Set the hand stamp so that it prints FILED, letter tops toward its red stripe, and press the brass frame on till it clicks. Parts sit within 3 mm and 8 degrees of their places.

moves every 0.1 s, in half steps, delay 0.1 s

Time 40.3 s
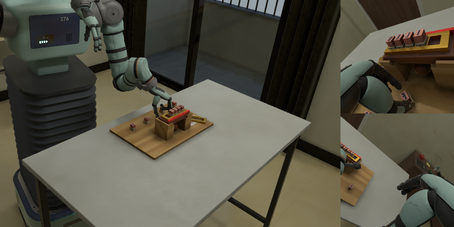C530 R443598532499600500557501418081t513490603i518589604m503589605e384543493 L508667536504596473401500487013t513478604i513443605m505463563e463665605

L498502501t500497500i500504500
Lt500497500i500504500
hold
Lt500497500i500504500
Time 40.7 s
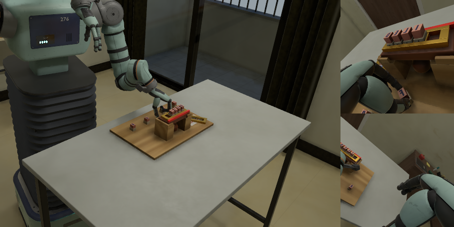C530 R443598532499600500557501418081t513490603i518589604m503589605e384543493 L508668536504596473401500487007t513475604i513447605m505463563e464665606

L498494501t499500500i500501500
L498486501t500496499i501505498m500500498
L498472500t501492498i502509497m500500497
L500446498502504500500t501490497i501509497
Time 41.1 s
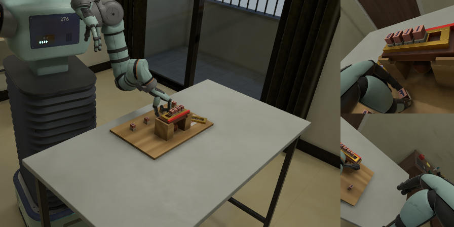C530 R443598532499600500557501418081t513490603i518589604m503589605e384543493 L508667537503596473401500487006t513474604i513449605m505463562e463665604

L502424492504510501500t501490497m500500497
L504406474509528504500m500500497e503470400
L509398455517548508500e513450374
L511414437525564508500m500500497e523436378
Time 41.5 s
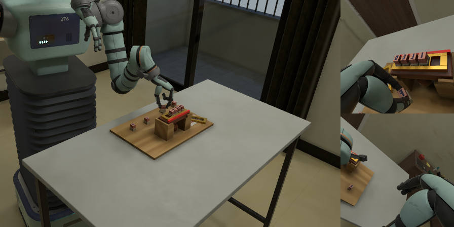C530 R443598532499600500557500418081t513490603i518589604m503589605e384543493 L509649533496597478400497503005t513473604i513449605m506463558e463659582

L511440429527574506500i501509497
L510466432526572504500
L507488442523564499500m500500498
L505510460517546498500e559482512
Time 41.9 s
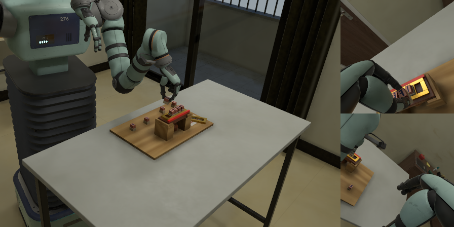C530 R443599532499600500557501418081t513490603i518589604m503589605e384543493 L511639518486599503415487552005t513473604i513449605m506463556e470647567

L504528476511528498500e558498534
L500530492502512499500m500500498e544506539
L500522502e531508536
L499512504e519504523
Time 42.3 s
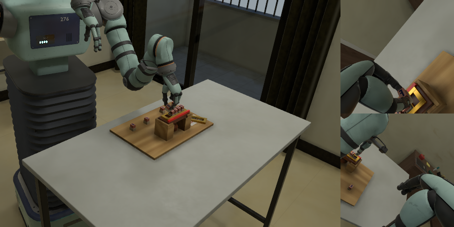C530 R443599532499600500557501418081t513490603i518589604m503589605e384543493 L512644514489599513426484565005t513473604i513449605m506463554e479647573

L498502501500500500500e510500509
hold
hold
L497504503502496500500
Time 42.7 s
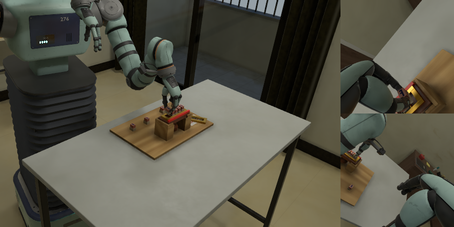C530 R443598532499600500557501418081t513490603i518589604m503589605e384543493 L512646513489599513426484566005t513473604i513449605m506463553e480647574

L497510505504494501500
L497510503
L498506500
L499500498
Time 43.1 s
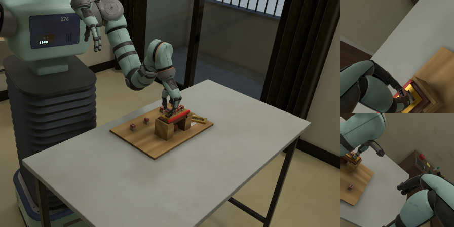C530 R443598532499600500557501418081t513490603i518589604m503589605e384543493 L512648514489598514425482563005t513473604i513449605m506463553e479648575

L499498496
L499498496496500501500
L499498498490500500500
L497498503479500501500
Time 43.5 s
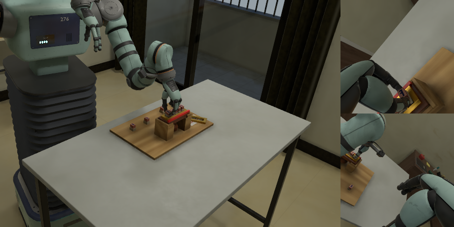C530 R443598532499600500557501418081t513490603i518589604m503589605e384543493 L513649513488599512425483564005t513473604i513449605m506463553e481648577

L497502512469500503500
L499504514465500502500
L501506515465500502500
L499504512469500503500
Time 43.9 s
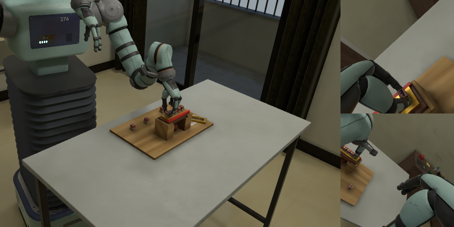C530 R443598532499600500557501418081t513490603i518589604m503589605e384543493 L513650514487599490425497566005t513474604i513449605m506463553e482653590

L498502510475500502500
L499502506485500501500
hold
hold
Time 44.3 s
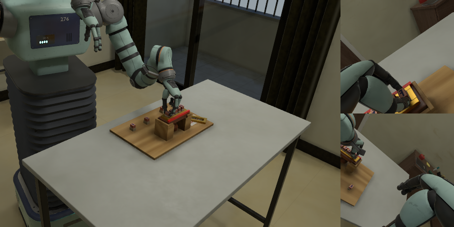C530 R443598532499600500557501418081t513490603i518589604m503589605e384543493 L513651515486596475425507566005t513473604i513449605m506463553e481656596

hold
hold
L496496501t501495499i501504499
Lt499500500i500501500
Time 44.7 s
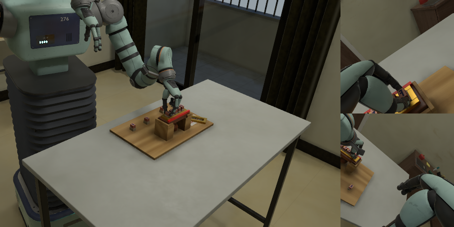C530 R443598532499600500557501418081t513490603i518589604m503589605e384543493 L513651515486596475425506566005t513473604i513449605m506463553e481656596

L498496500t500501500i500499500
Lt500502500i500499500
Lt500502500i500498500
Lt500502500i500498500
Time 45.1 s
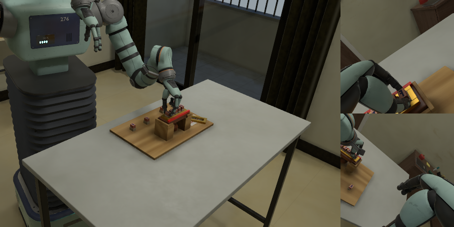C530 R443598532499600500557501418081t513490603i518589604m503589605e384543493 L513651515486596475425506566009t512476604i513446605m506463553e481656596

Li500498500
Li500498500m500500502
Lt500504501i500494501m500501505
Lt500514502i501483502m499500522
Lt500524501i503476501m498486541
Lt501527499i504472498m498459545
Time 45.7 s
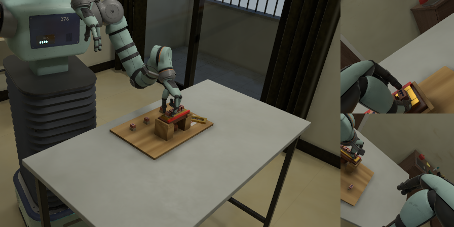C530 R443598532499600500557501418081t513490603i518589604m503589605e384543493 L513651515486596475425506566022t512484606i513435607m505465566e481656596

Lt501522497i504481497m499448530
Lm500457514
Lm500475502
Lm500491500
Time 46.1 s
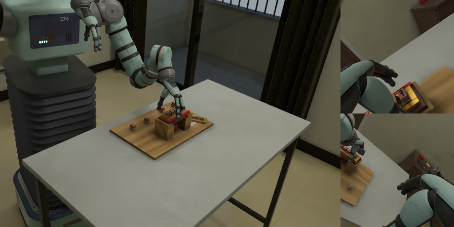C530 R443599532499600500557501418081t513490603i518589604m503589605e384543493 L513651515486596475425506566081t513509603i518412604m504415606e481656596

Li500499500
L496492501t500495501i500503501m500502500
L498482501t500487502i500512502m500509500
L499468504500502500500t500483501i500515501m500512500
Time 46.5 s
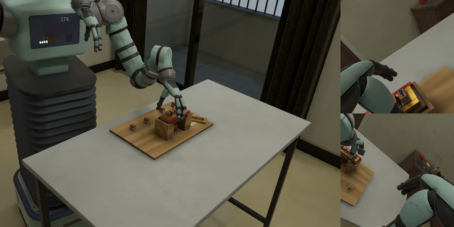C530 R443598532499600500557501418081t513490603i518589604m503589605e384543493 L513650515486596475425506566081t513508603i518413605m504412605e482656595

L516456520505522497500t499486501i500512500m500512500
L535452541510544492500t499494500i500509500m500512500
L552466559513564489500t500495500i500504500m500506500
L564490570513576487500i500504500m500505500e561460547
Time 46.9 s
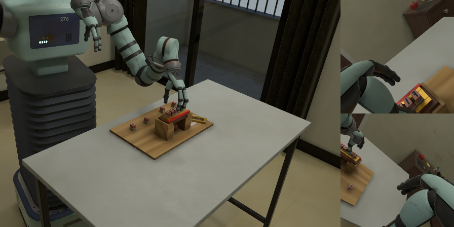C530 R443598532499600500557501418081t513490603i518589604m503589605e384543493 L518642521485597483442505581054t512493605i518428606m504427605e492649599

L566512575512580484500i500500499m499500500e541470543
L564530577508580481500t500493500i500503500m500502500e529478536
L557548571506574483500t500501500i500501500m500501500e516488526
L551564563504566484500t500497500i500504500m500502500e505498515
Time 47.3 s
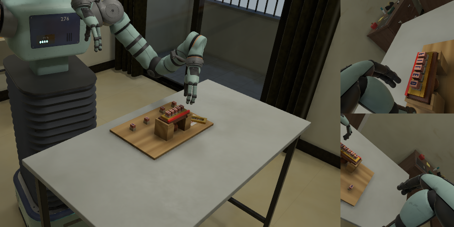C530 R443599532499600500557501418081t513490603i518589604m503589605e384543493 L533647538492600498499502600046t513488605i518431605m503429605e499645607

L531572542503544488500t500502500i500499500m500502500
L512570517502520492500i500499500
L501552504t500502500
L496532501
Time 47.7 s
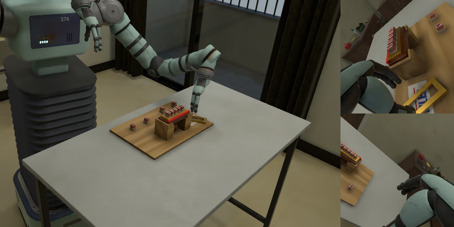C530 R443598532499600500557501418081t513490603i518589604m503589605e384543493 L539662545498600500527500596046t513489605i518431605m503431605e496648608

L496514501
hold
hold
L496506499
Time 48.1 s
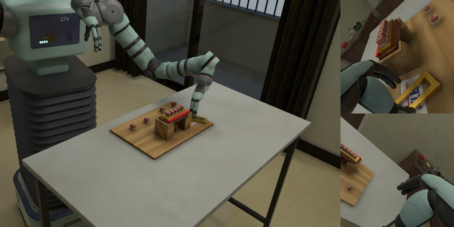C530 R443598532499600500557501418081t513490603i518589604m503589605e384543493 L539666546499600500526500596047t513490605i518431605m503431605e495649608

L496514499e488508489
L496518501
L496516501t500497500i500503500m500503500
L496512501t500492500i500508500m500509500
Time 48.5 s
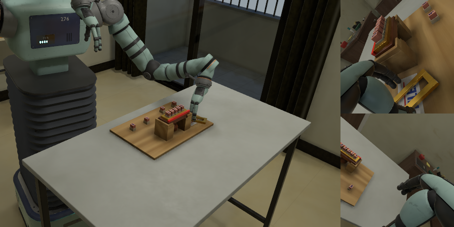C530 R443598532499600500557501418081t513490603i518589604m503589605e384543493 L539670546499600500526500597047t513490605i518431605m503431605e492651607

L498506500t500498500i500501500m500501500
L498500500t500491499i500505499m500503499
Lt500501500i500504500m500504500
hold
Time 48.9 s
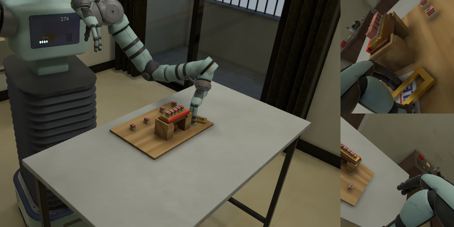C530 R443598532499600500557501418081t513490603i518589604m503589605e384543493 L539671545499600500526500597036t513484605i518436605m503436605e492651607

Lt500502500i500499500m500505500
L498496501t500494499i500502499m500501499
L498488501t501485498i500507499m500503499
L498476501t501478495i500512498m500505498
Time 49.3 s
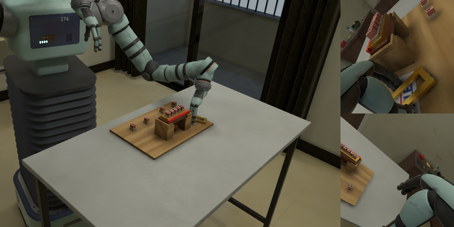C530 R443599532499600500557501418081t513490603i518589604m503589605e384543493 L539671545499600500526500597034t513485604i518438605m503439605e492651607

L498458501i500512497m500507498
L496440499t501480495i499514497m500509498
L493420496498496500500e524476502
L488408491494486501500e522478501
